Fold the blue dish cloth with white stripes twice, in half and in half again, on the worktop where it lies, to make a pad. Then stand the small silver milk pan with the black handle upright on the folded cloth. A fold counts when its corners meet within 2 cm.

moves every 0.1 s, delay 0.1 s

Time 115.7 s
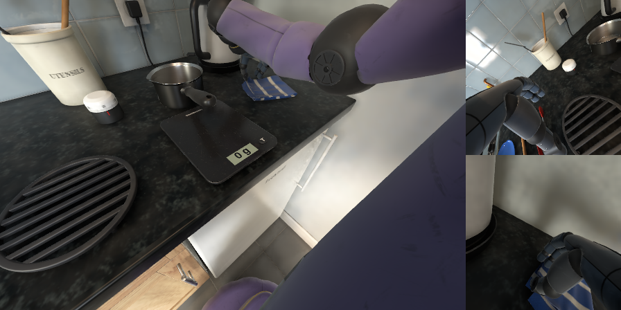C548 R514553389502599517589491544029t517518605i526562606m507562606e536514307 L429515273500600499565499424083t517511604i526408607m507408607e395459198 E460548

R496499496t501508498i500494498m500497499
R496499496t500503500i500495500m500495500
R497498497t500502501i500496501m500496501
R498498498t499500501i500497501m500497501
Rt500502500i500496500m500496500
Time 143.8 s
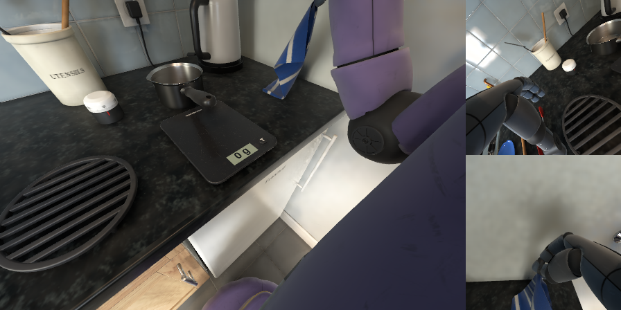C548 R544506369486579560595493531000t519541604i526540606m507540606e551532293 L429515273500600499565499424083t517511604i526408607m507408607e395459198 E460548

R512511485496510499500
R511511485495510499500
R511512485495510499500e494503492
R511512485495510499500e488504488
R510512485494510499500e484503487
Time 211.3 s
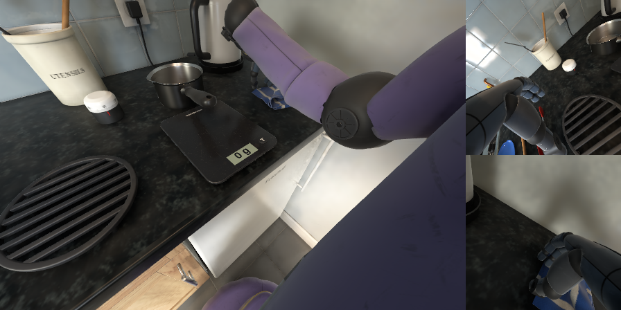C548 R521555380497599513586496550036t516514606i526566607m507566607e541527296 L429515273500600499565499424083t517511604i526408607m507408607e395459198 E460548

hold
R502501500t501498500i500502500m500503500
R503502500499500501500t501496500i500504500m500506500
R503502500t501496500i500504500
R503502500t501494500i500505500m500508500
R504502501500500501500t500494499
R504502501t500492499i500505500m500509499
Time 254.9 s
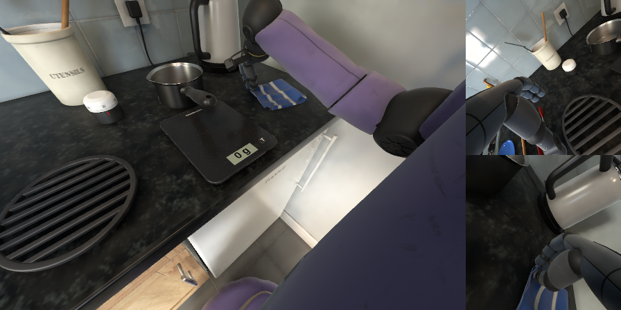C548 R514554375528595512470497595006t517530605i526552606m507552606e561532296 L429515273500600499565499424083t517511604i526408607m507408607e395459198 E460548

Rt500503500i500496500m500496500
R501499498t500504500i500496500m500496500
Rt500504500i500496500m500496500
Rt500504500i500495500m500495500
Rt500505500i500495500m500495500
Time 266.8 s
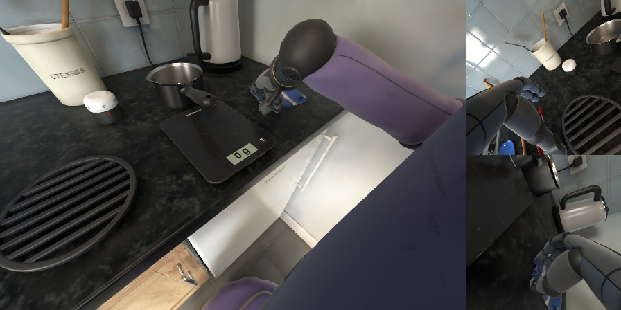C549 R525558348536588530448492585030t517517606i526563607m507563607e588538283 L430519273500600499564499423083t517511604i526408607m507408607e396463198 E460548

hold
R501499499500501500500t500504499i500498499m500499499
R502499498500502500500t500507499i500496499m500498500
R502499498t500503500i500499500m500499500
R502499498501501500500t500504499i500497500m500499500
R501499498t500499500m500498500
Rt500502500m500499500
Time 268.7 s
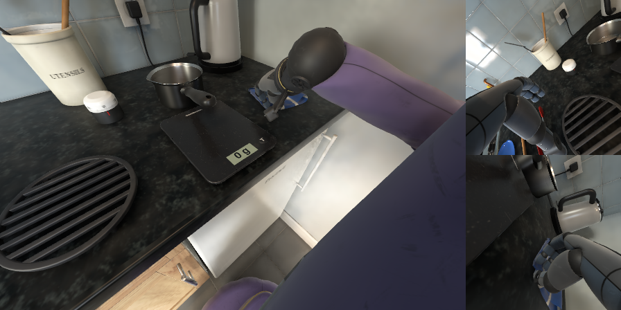C549 R526559347534587535446487583010t517530604i526555606m507555606e592538281 L430519273500600499564499423083t517511604i526408607m507408607e396463198 E460548

Rm500499500
R502498498t500499500i500499500m500501500
R502497497t500493501i500503501m500504501
R502495497t499490501i500506501m500506501
R502492497t500490501i500506501m500506501
R501488497t500492500i500505500m500505500
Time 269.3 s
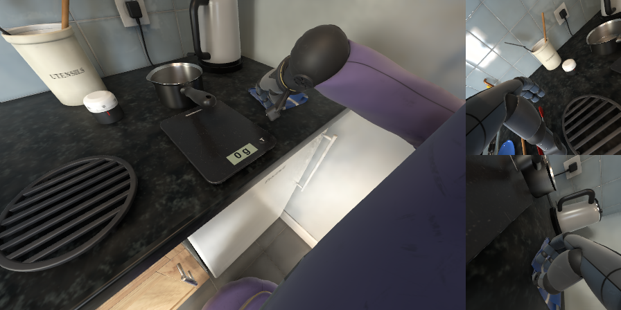C549 R527557346534587535447487584019t517524605i526558606m507558606e592538281 L430519273500600499564499423083t517511604i526408607m507408607e396463198 E460548

R500487498
R500490499t500498500
hold
hold
hold
R495497510499503501500i500499500m500499500
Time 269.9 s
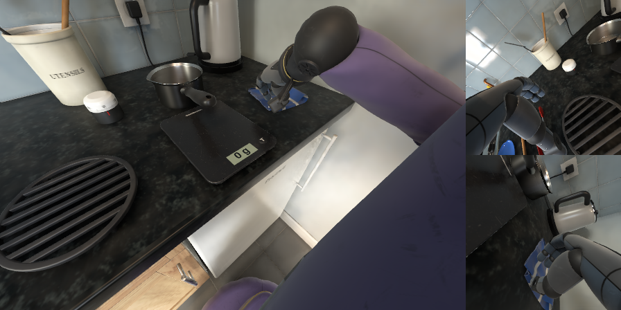C549 R527554346534587535446487583028t517518605i526562606m507562606e592537282 L430519273500600499564499423083t517511604i526408607m507408607e396463198 E460548

R490496523497506503500t500501500i500499500m500500501
R486495532495509504500t500505500i500497500m500499500
R484494536494511504500t500500501i500499500
R484493537494511503500t500503499i500497499m500498499
R485494534494510503500t500501500i500499500m500499500
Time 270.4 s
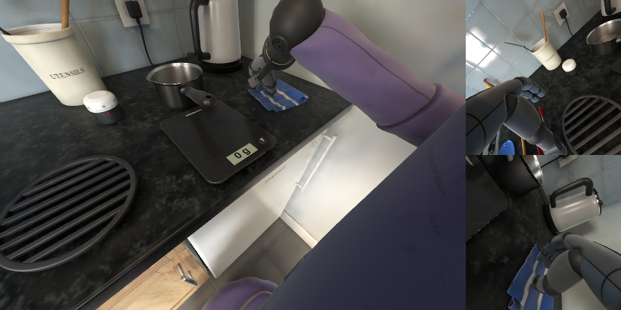C549 R523553356533591527456490589025t517521605i526561607m507561607e579537290 L430519273500600499564499423083t517511604i526408607m507408607e396463198 E460548

R488495528496508503500t499500500
R491495520497506503500t500499500
R496497510t500499500
R499498502
hold
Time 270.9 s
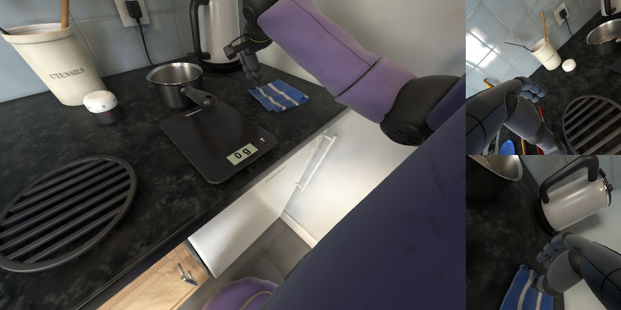C548 R514547373531594513470497595024t517521605i526560606m507560606e564529300 L429515273500600499565499424083t517511604i526408607m507408607e395459198 E460548

hold
R498504498500501499500t500501500i500499500m500499500
R495510497t500504499i500497499
R495512497t500503500i500497500m500497500
R498510498t500503500m500499500
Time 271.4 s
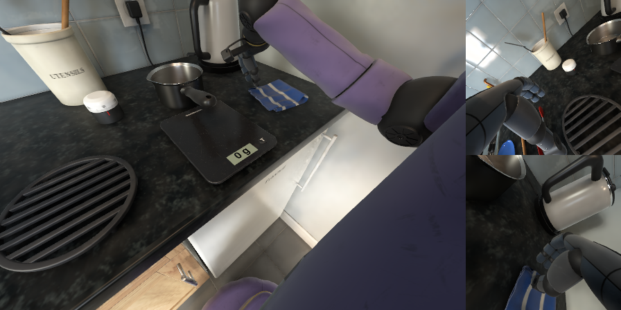C548 R513549372532594513471497596022t517521605i526559606m507559606e563530299 L429515273500600499565499424083t517511604i526408607m507408607e395459198 E460548

R500508499t500500501m500499500
R501506499t500502500i500498500m500499500
Rt500499500i500500501m500501500
Ri500500501m500500501
Rt500499500i500501500m500501500
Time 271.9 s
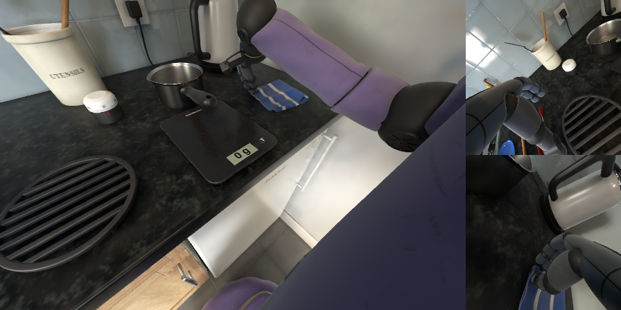C548 R513554372532594513471497596017t517524606i526557606m507557606e563531298 L429515273500600499565499424083t517511604i526408607m507408607e395459198 E460548

Ri500499500m500499500
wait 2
R500499498t500502500i500498500m500499500
R500499497t500506499i500495498m500497499
R500499496t500504500i500496500m500496500
Rt500500501i500499500m500499500
R501499498t500503499i500497499m500499500
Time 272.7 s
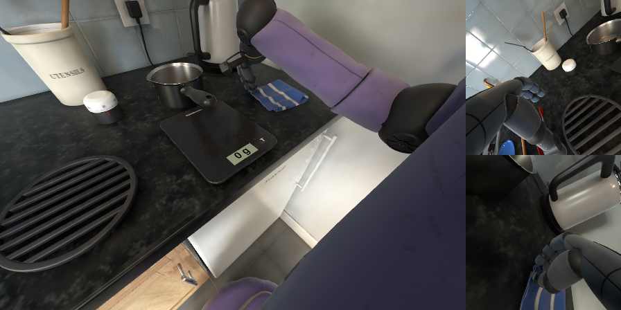C548 R512554371532594513471497596011t517527605i526554606m507554606e563531297 L429515273500600499565499424083t517511604i526408607m507408607e395459198 E460548

Rt500503500i500497500m500497500
Rt500504499i500497499m500498500
R501498498t501508498i500494498m500497499
Rt501513495i500491496m500495498
Rt501512496
hold
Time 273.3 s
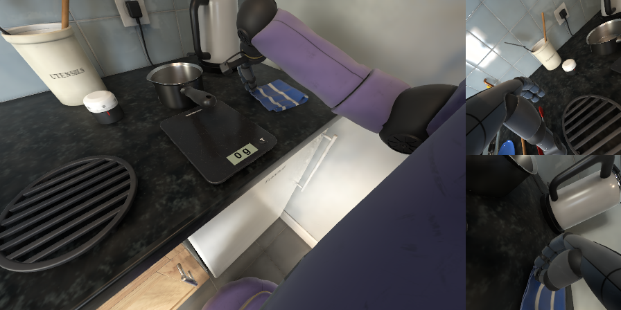C548 R513554371532594513471497596001t517533604i526549605m507549605e563531297 L429515273500600499565499424083t517511604i526408607m507408607e395459198 E460548

Ri500495498
Rm500499500
Ri500494498
R500499498t501505498
Rt501506498m500499500
hold
Rm500498500
hold
Ri500494497
Rt501507497i500493497
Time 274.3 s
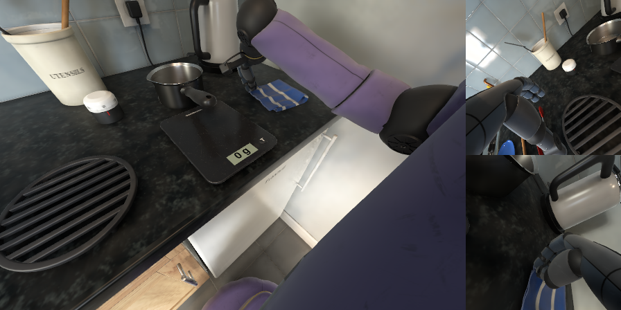C548 R513554371532594513471497596000t517538603i526545605m507545605e563531297 L429515273500600499565499424083t517511604i526408607m507408607e395459198 E460548

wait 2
R501496499m500498499
R501492499e502497504
R501489499
R502489498
R502492498
R500499499t499497503i500498502m500498502
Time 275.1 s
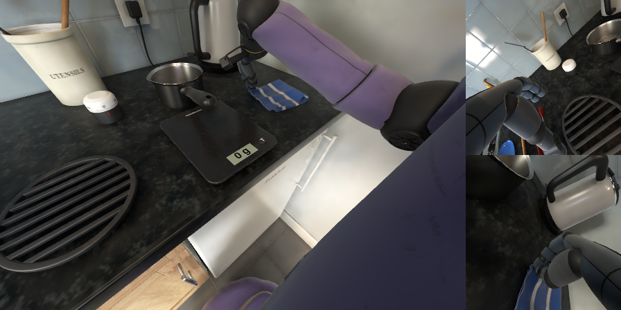C548 R513550370532594513471497596000t517538603i526545605m507545605e564530298 L429515273500600499565499424083t517511604i526408607m507408607e395459198 E460548

hold
Rt500499502i500499501m500499501
Rt500503499i500496498m500498499
Rt501507497i500495497m500497498
Rt501512495i500492495m500495497
Rt501514494i500490494m500495497
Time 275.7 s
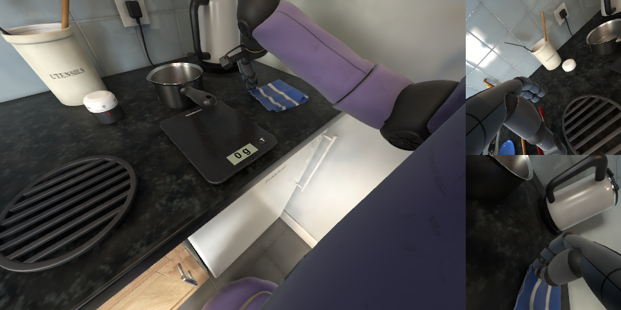C548 R513551370532594513471497596000t517537605i526543606m507543606e564530298 L429515273500600499565499424083t517511604i526408607m507408607e395459198 E460548

R501499500499500500500t501511496i500492496m500496498
R501500502498501500500t501503498i500499498m500502499
R500501503497501500500t500490501i500510501m500511501
R500502503t500487501i500513500m500511500
R500503501m500510501
R500504499
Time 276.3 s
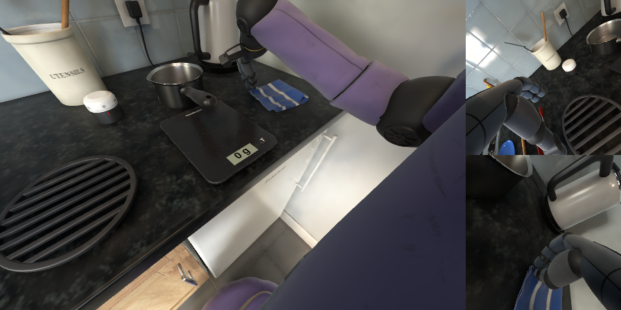C548 R513552372532594509471500596004t517531605i526551606m507551606e563529299 L429515273500600499565499424083t517511604i526408607m507408607e395459198 E460548

R500505499i500502500m500502500
R501504499
Rt500504500i500498500m500499500
R501500497t500509498i500495498m500497499
R501499497t500502500i500499500m500499500
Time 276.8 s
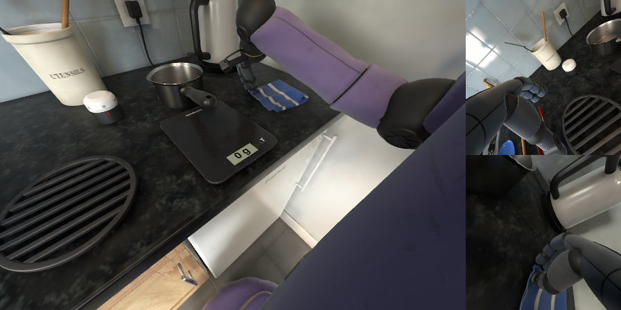C548 R513554372532594510471500596015t517525606i526556606m507556606e563530299 L429515273500600499565499424083t517511604i526408607m507408607e395459198 E460548

R501499497t500505499i500496499m500498500
R501498498t501509497i500493498m500497499
Rt501512496i500491497m500496499
Rt501510496i500492497m500497499
Rt501506498m500498500
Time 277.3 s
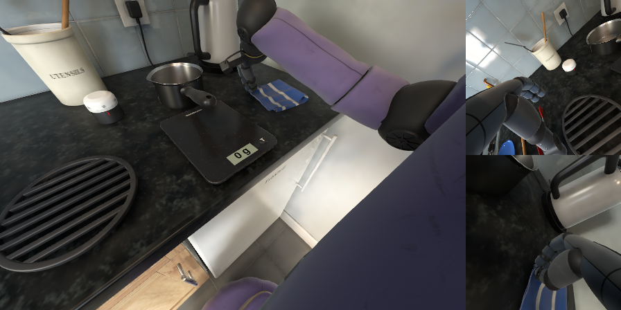C548 R513554371532594510471500596000t517536603i526550605m507550605e563530298 L429515273500600499565499424083t517511604i526408607m507408607e395459198 E460548

hold
R500498498i500495498
Rt501505499i500494498m500499500
R501499498
R501499498m500499500
Rt501506498i500494498m500498500
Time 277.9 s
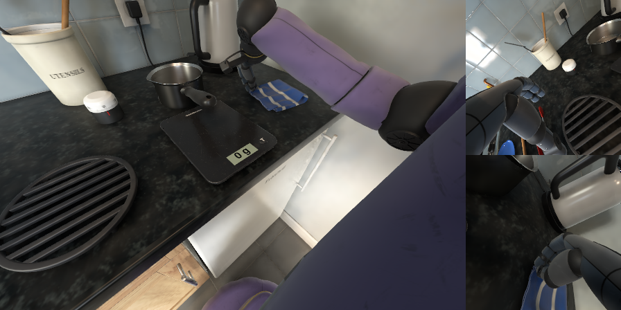C548 R513554371532594510471500596000t517539603i526548605m507548605e563530298 L429515273500600499565499424083t517511604i526408607m507408607e395459198 E460548

hold
Ri500493497
Rt501506497m500498499
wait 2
R500496499
R500493499
R501489498
R502487498
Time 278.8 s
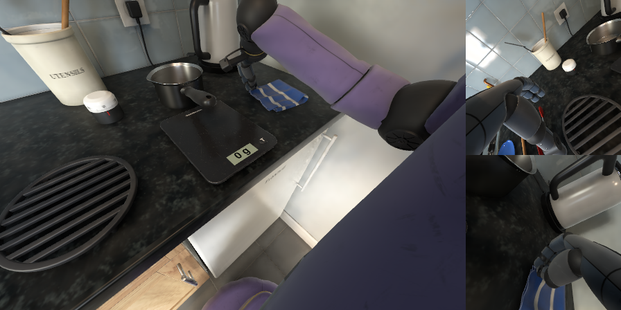C548 R513553370532594509471500596000t517539602i526547605m507547605e563530298 L429515273500600499565499424083t517511604i526408607m507408607e395459198 E460548

R502491498
R500499499t500496503i500499502m500499502
Ri500498502m500498502
Rt500498502
Rt500501500i500498499m500499500
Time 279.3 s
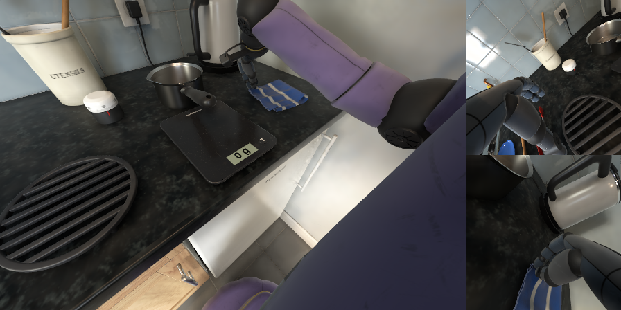C548 R513551370532594510471500596000t517536605i526546607m507546607e563530299 L429515273500600499565499424083t517511604i526408607m507408607e395459198 E460548

Rt501508497i500493496m500496498
R501498499t501513495i500490495m500495497
R504492495501502501500t501509496i500493496m500497498
R507484489501504503500t500502499i500498498m500500499
R509485486502508506500t500489501i500509500m500509500
R511492487503511509500t500492502i500506501m500505501
R511498489503513510500t500487501i500510501m500510501
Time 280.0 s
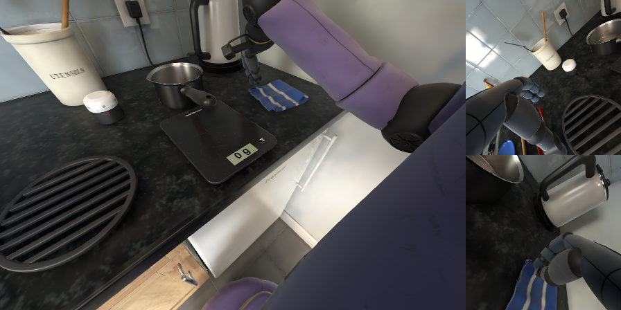C548 R515546367528595509478497597000t517536604i526546606m507546606e565531297 L429515273500600499565499424083t517511604i526408607m507408607e395459198 E460548

R511499490503514510500t500496500i500503500m500503500
R511499490504514510500t500493500i500507500m500507500
R511498489504514511500t500498500i500501500m500501500
R511498489503514511500t500494500i500505500m500505500
R511499490503514510500t500498500i500502500m500502500
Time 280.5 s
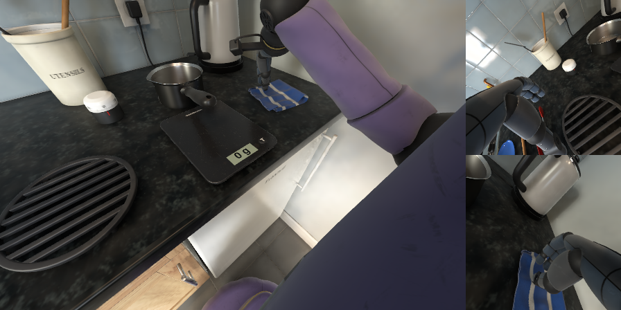C548 R520546361512599511504489599016t517525606i526556607m507556607e567536288 L429515273500600499565499424083t517511604i526408607m507408607e395459198 E460548

R511499489504514510500t500495500i500505500m500505500
R511499489504514510500t500498500i500502500m500502500
R511499489503514510500t500496500i500504500m500504500
R511499490503514510500t500498500i500501500m500501500
R511499489504514510500t500496500i500504500m500504500e505504486
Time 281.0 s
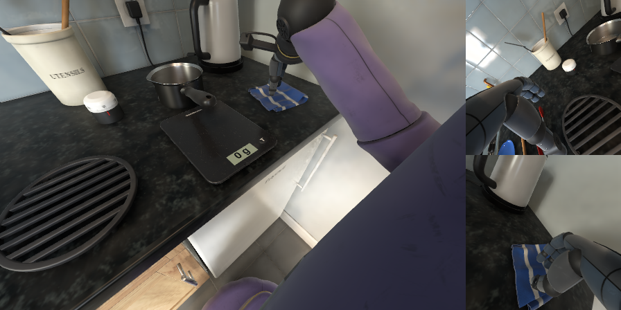C549 R527550355496599515532487594025t517520606i526561607m507561607e569544276 L430519273500600499564499423083t517511604i526408607m507408607e396463198 E460548

R510499489504514510500t500498500i500502500m500502500e511502490
R511499489504513510500t500496500i500504500m500504500e508502490
R511499489503513510500t500498500i500502500m500502500e506503488
R508502491503511508500t500497500i500502500m500502500e507502491
R506505494502508506500e508500494
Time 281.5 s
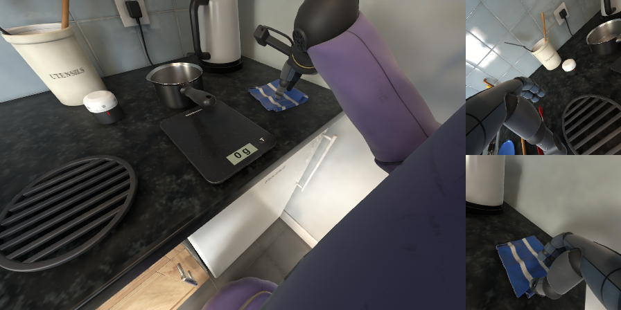C549 R532550350482595525557490581033t516516606i526565607m507565607e572546269 L430519273500600499564499423083t517511604i526408607m507408607e396463198 E460548

R504505496501504503500i500501500m500501500e505500496
Re502500499
hold
R500499499500500500500
hold
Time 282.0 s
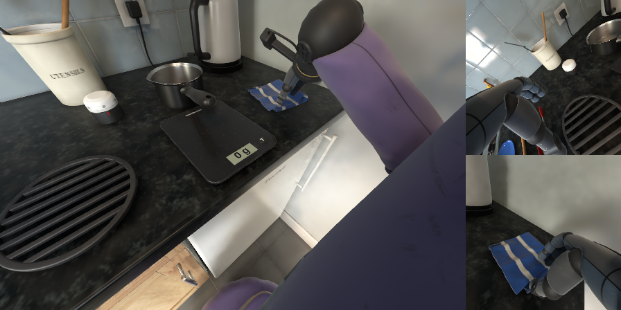C549 R534552349479594528564491577036t516514605i526566607m507566607e575546267 L430519273500600499564499423083t517511604i526408607m507408607e396463198 E460548

R501502499503500498500
R502505499507500495500
R503507500507500496500
R502507500
R501505500
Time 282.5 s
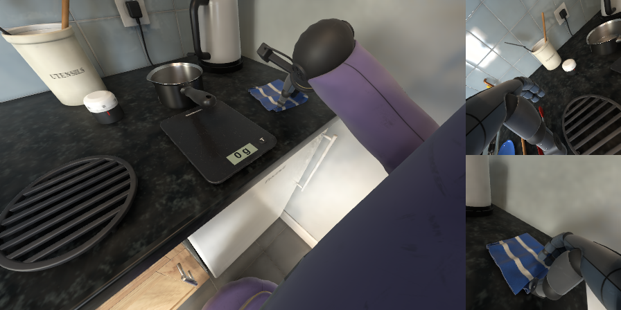C549 R534554349483592535563483576036t516514605i526566607m507566607e577547264 L430519273500600499564499423083t517511604i526408607m507408607e396463198 E460548

hold
hold
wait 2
R501501500500500499500
R501503500
R500503501500499499500
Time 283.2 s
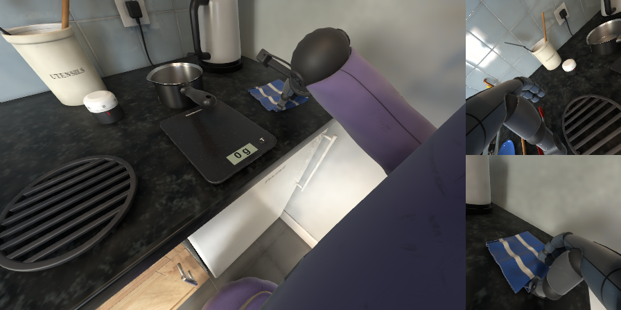C549 R535557349484592535563482575036t516514605i526566607m507566607e578547264 L430519273500600499564499423083t517511604i526408607m507408607e396463198 E460548

R500502500
R501501500500500500500
R501501499
hold
R500500499
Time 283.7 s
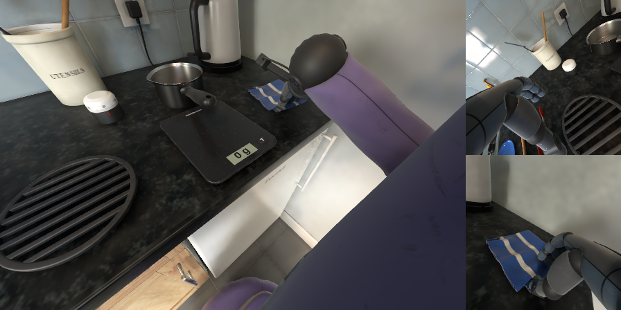C549 R535558350484592535563482576036t516514605i526566607m507566607e578547264 L430519273500600499564499423083t517511604i526408607m507408607e396463198 E460548

hold
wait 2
R501500500499501501500t501499500
R501500500498501502500
R501501501497500503500
R500501501497500503500
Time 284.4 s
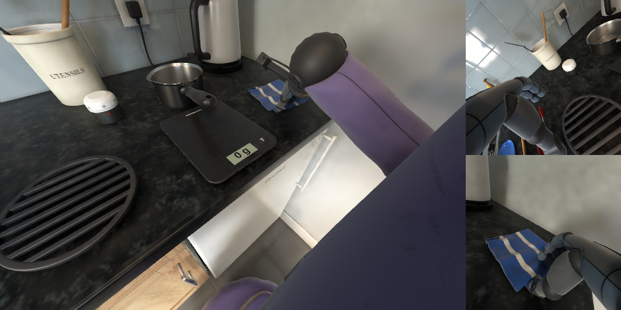C549 R535558350483593533564485576036t517514605i526566607m507566607e577547264 L430519273500600499564499423083t517511604i526408607m507408607e396463198 E460548

hold
hold
R500500500500500500500
hold
Rt500499501
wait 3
R501502499500500500500t500498500
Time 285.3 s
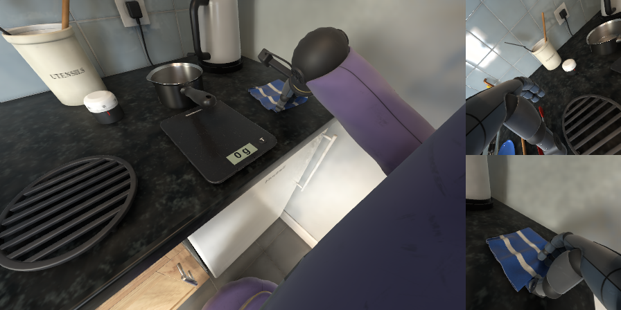C549 R535559350481593530564488576036t517515606i526566607m507566607e576547265 L430519273500600499564499423083t517511604i526408607m507408607e396463198 E460548

R501503500t501496500i500503500m500503500
R501503500499501500500t500495500
R502503501499502501500t500492500i500504500m500504500
R502503501499503501500i500503500m500503500
R502503501499503500500t500492500
hold
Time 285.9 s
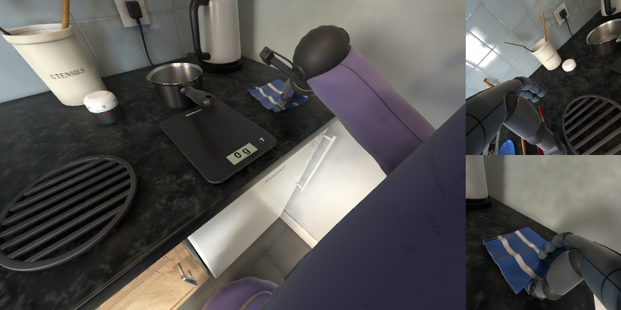C549 R535559351480593530566491575043t517511606i526570607m507570607e576547265 L430519273500600499564499423083t517511604i526408607m507408607e396463198 E460548

Rt500494499
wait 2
R500502499t500495500
hold
Rt500493500i500502500m500503500
R500503498500501500500e504499503
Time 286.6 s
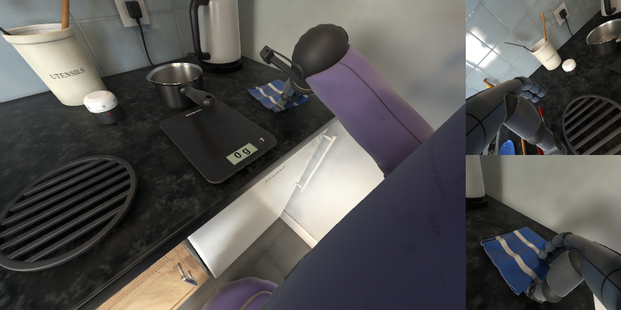C549 R536559351480594529567491574047t517508605i526571607m507571607e575547265 L430519273500600499564499423083t517511604i526408607m507408607e396463198 E460548

R501504498500503500500t499491500i500504500m500505500e506498504
R502504499500503500500m500503500
R502504499500503500500t499490500i500504500m500504500
R501504499499503500500t498490500
R501504499499503500500
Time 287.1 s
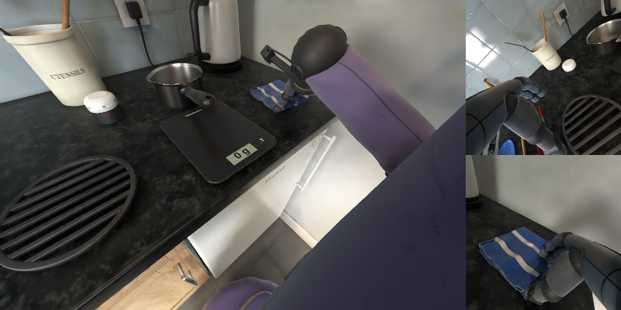C549 R537559352481593530570492570056t518504606i526576607m507576607e576546267 L430519273500600499564499423083t517511604i526408607m507408607e396463198 E460548

hold
Rt498495499i500499500m500499500
Rt499505500i500495500m500497500
Rt499513500i500490499m500495500
Rt500519499i500487498m500493499
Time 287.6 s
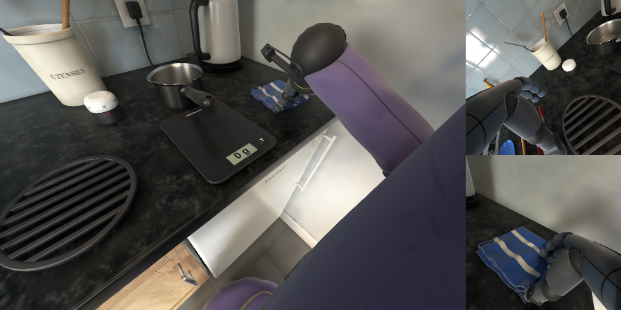C549 R537559352480593530572493569056t518503606i526575607m507575607e576546267 L430519273500600499564499423083t517511604i526408607m507408607e396463198 E460548

Rt499515499i500490498
Rt499510499i500494499m500497500
R502503500t498505499i500494500m500497500
Rt498502500m500497501
Rt498500500i500496501
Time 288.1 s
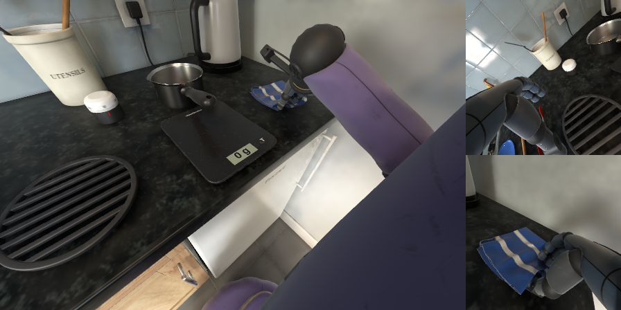C549 R537559352481593530572493569035t519515605i526566605m507566605e576546267 L430519273500600499564499423083t517511604i526408607m507408607e396463198 E460548

Rt499500500m500498501
hold
Rt499500500
Ri500498500
Rm500499500
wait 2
R497503497501502498500t499498500i500501500m500501500
R493502494503505496500t499497500i500503500m500503500e494501502
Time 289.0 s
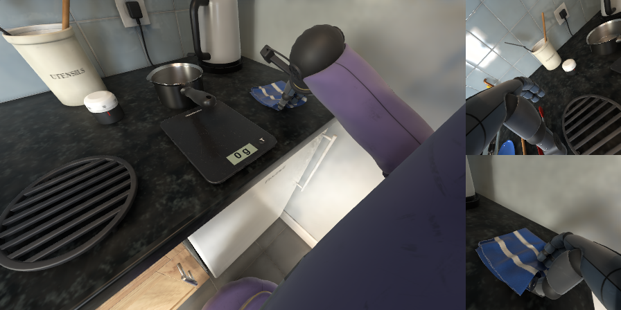C549 R537559352482593531572491569032t518516605i526563606m507563606e576546267 L430519273500600499564499423083t517511604i526408607m507408607e396463198 E460548

R492501494504506495500t499488500i500512500m500512500e494500504
R494500496504505495500t499485501i500513501m500513501e493500504
R496498497503504496500t499484500i500510500m500510500e494500502
R498495497503503497500t499481500i500506500m500506500
R501489498503502497500t498481498i500507499m500507499
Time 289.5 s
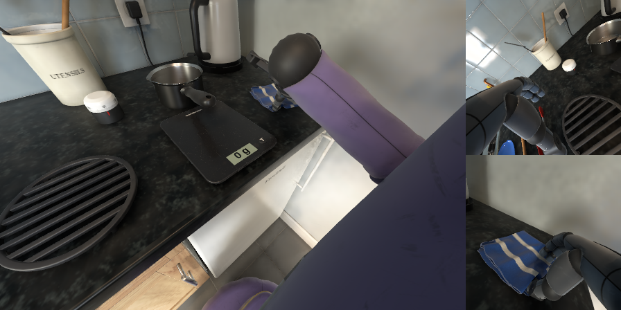C549 R534558350492592538577482562050t518510606i526576607m507576607e573546268 L430519273500600499564499423083t517511604i526408607m507408607e396463198 E460548

R503482497t499484498i500503500m500503500
R504478497t500493499i500508500m500508500
R504479497t500500501
R503485497
R501492498
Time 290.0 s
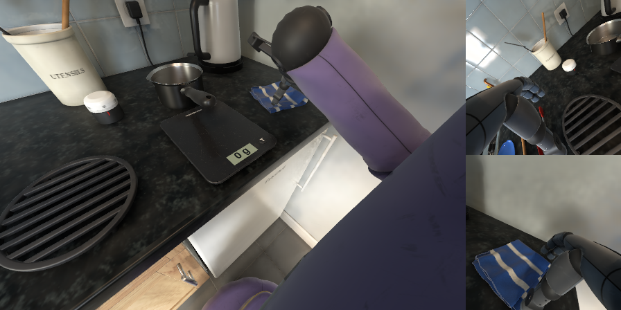C549 R536550349495591540577478560079t516490604i526585607m507585607e572546269 L430519273500600499564499423083t517511604i526408607m507408607e396463198 E460548

Ri500501500m500501500
hold
Rt500501500i500499500m500499500
R498499502499496499500t500504501i500498500
R494499507499491497500t500510502i500493500m500496500
R491498511499486495500t500505501i500497500m500498500
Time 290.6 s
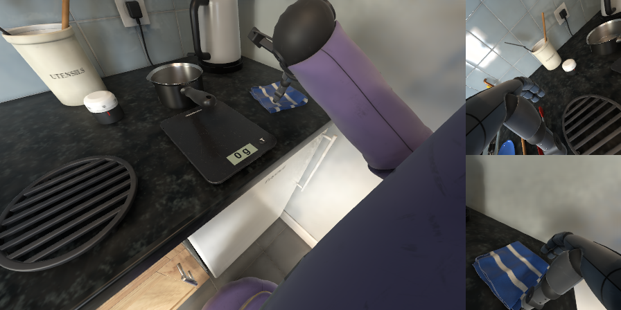C549 R536548349495592540577478560077t517493605i526587607m507587607e572546270 L430519273500600499564499423083t517511604i526408607m507408607e396463198 E460548

R489498513499484494500t500516501i500489500m500494500e509495517
R488498514498483493500t500500499i500496500m500496500e509493519
R487498514498482493500i500496500m500496500
R487498514499482493500t500496499i500498500m500498500
R487499514499482494500t500500499i500497500m500497500
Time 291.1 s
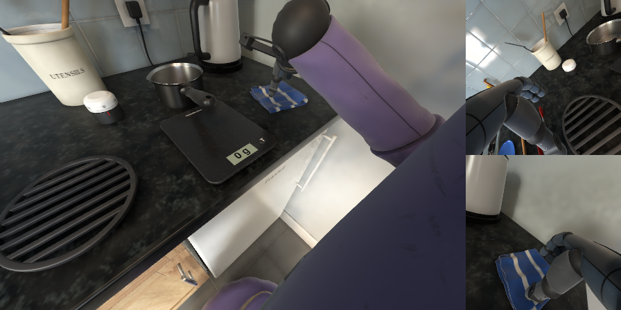C549 R529548356494594535552473581061t517503606i526579607m507579607e576543278 L430519273500600499564499423083t517511604i526408607m507408607e396463198 E460548

R487498514498482494500t500502500i500496500m500496500
R488498514498483494500t500503500i500495500m500495500
R488498515499483493500t500504500i500495500m500495500
R487498514499482493500t500504500i500495500m500495500
R487498514498482494500t500505500i500498500m500498500
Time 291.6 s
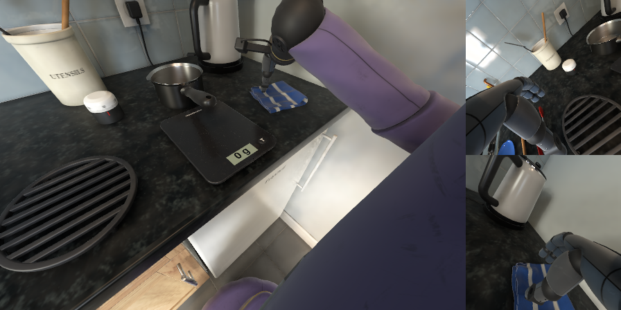C549 R522548364496595531519471594053t517504606i526573607m507573607e579539287 L430519273500600499564499423083t517511604i526408607m507408607e396463198 E460548

R487499514498483494500t500508500i500493499m500496500
R488504516499487495500t500503500i500497500
R490512517500492497500t500503500
R494513513t500506499i500494499m500497499
Rt501516498i500489498m500494499
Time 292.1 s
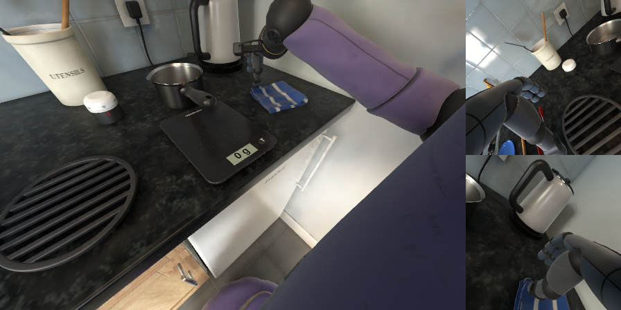C549 R515550373498596527492473596042t517511606i526568607m507568607e578534295 L430519273500600499564499423083t517511604i526408607m507408607e396463198 E460548

Rt500503500i500498500m500499500
Rt500496500i500504500m500504500
hold
Ri500503500m500503500
Rt500495500i500503500m500503500
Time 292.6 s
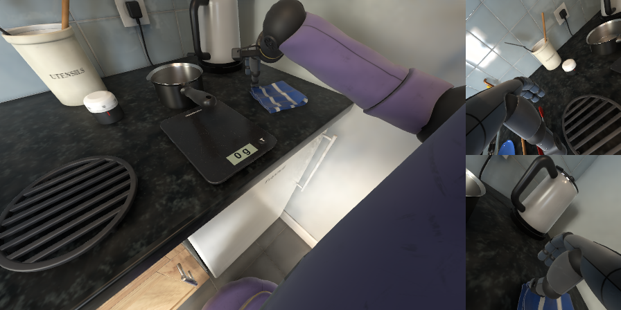C549 R515552375497596528491472596037t517515605i526567606m507567606e578534295 L430519273500600499564499423083t517511604i526408607m507408607e396463198 E460548

R501499500e501498504
R501500502
R500501502t500499500
R499500501
hold
